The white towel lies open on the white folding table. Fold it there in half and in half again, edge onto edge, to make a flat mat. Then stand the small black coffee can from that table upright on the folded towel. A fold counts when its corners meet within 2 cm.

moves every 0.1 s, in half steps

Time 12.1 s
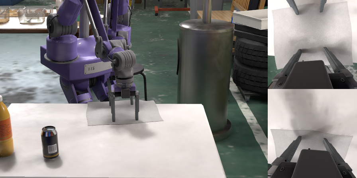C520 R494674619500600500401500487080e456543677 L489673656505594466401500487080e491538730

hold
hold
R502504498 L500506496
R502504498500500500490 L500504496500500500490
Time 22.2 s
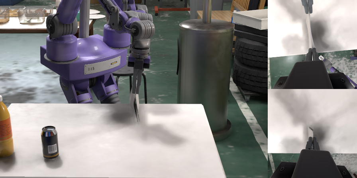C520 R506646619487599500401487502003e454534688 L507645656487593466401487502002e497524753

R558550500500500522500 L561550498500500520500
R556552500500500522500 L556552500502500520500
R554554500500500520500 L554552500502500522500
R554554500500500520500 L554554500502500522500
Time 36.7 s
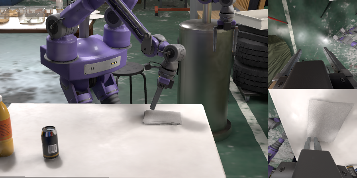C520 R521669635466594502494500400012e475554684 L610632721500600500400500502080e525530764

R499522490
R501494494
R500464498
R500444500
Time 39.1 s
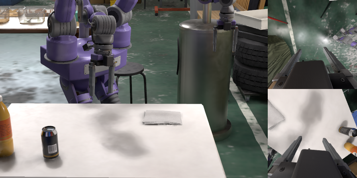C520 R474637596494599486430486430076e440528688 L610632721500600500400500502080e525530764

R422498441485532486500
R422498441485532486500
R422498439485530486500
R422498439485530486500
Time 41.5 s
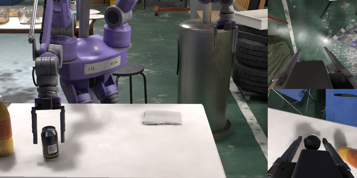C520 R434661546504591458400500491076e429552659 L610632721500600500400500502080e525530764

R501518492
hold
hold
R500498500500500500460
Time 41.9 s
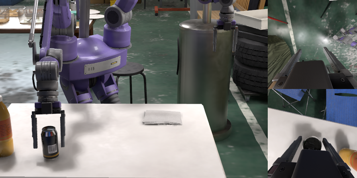C520 R434663545504591458400500491076e429554658 L610632721500600500400500502080e525530764

R500500500500500500460
R500500500500500500460
R500500500500500500460
R500500500500500500460
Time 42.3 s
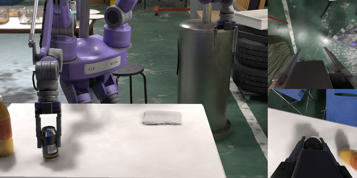C520 R434663545504591458400500491051e429554658 L610632721500600500400500502080e525530764

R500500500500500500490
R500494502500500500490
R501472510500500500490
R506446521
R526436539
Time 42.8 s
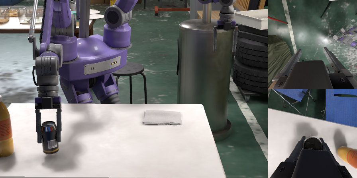C520 R435658547504591458400500491051e429549661 L610632721500600500400500502080e525530764

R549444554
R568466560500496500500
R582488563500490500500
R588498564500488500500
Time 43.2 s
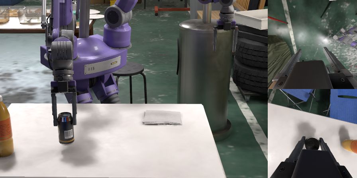C520 R448650559505590458401500487042e434539671 L610632721500600500400500502080e525530764

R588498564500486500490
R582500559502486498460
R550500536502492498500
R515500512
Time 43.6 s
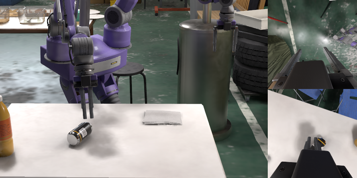C520 R465649571509591459402500479004e438535676 L610632721500600500400500502080e525530764

hold
R500500500500500500540
R501502510496512500540
R498506522492526501540
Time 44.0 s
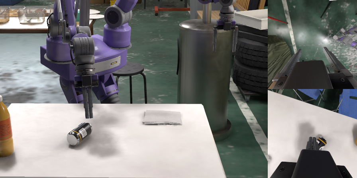C520 R465650572507590457402500483009e439535677 L610632721500600500400500502080e525530764

R497508530492532501540
R497508532492534501540
R497508530490536501540
R497508530490536501528
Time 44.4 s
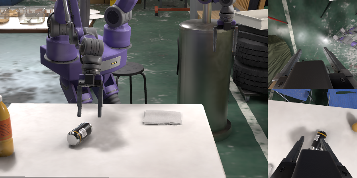C520 R464651578497587452400499504059e442533680 L610632721500600500400500502080e525530764

R497508532492534501500
R495508532492534501500
R497506532492534501500
R497508532492534501500
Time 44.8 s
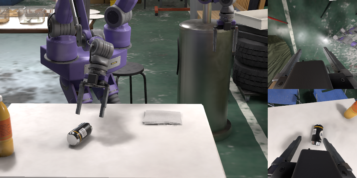C520 R463653585482583448406500533080e445533682 L610632721500600500400500502080e525530764

R498506522494524501500
R499502508
hold
hold
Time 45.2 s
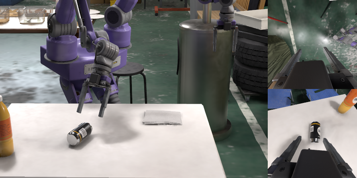C520 R463654588475582448410500543080e447534683 L610632721500600500400500502080e525530764

R483520490
R468540478
R465552470
R471552469
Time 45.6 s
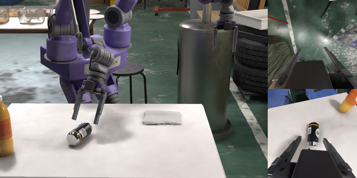C520 R458659585476582448410500543080e447538677 L610632721500600500400500502080e525530764

R477548471
R485542474
R488536477
R492528483
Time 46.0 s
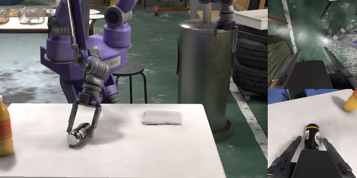C520 R454670578476582448410500543080e447546669 L610632721500600500400500502080e525530764

R495516491
hold
hold
R502498500500500500460
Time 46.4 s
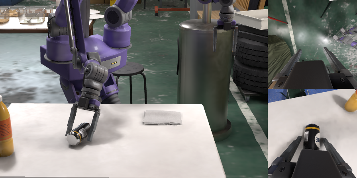C520 R453672577476582448410500543080e447548668 L610632721500600500400500502080e525530764

R502500500500500500460
R500500500500500500460
R500500500500500500460
R500500500500500500460
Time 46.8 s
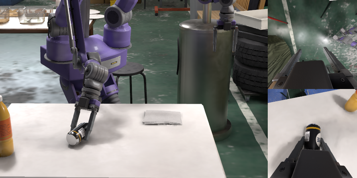C520 R453672577476582448410500543052e447548668 L610632721500600500400500502080e525530764

R500500500500500500490
R500496500500500500490
R500476500500500500490
R500454500502500498500
R505438507509502493500
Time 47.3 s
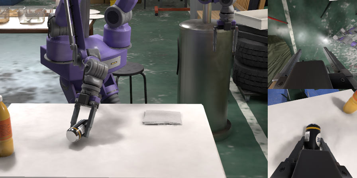C520 R453667577476583449410500543051e446544670 L610632721500600500400500502080e525530764

R513432511515504488500
R528436519522506482500
R541448529528508479500
R556464536529508477500
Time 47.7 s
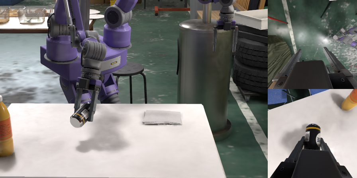C520 R459654581485592464412504547051e442535678 L610632721500600500400500502080e525530764

R564480541529508477500
R570492544531508477500
R570498544531508477500
R570500542529508477500
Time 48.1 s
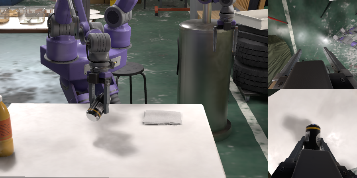C520 R473651591500599486416508554051e443535679 L610632721500600500400500502080e525530764

R572498542529508477500
R572498544531508477500
R572498544531508477500
R572498544529508477500
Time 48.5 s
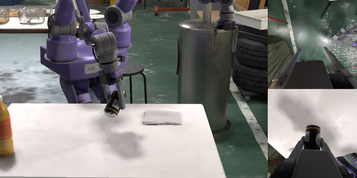C520 R489651600516598507421509561051e445538676 L610632721500600500400500502080e525530764

R572496544529508475500
R570496544531508475500
R570496542531508477500
R572496542531508477500
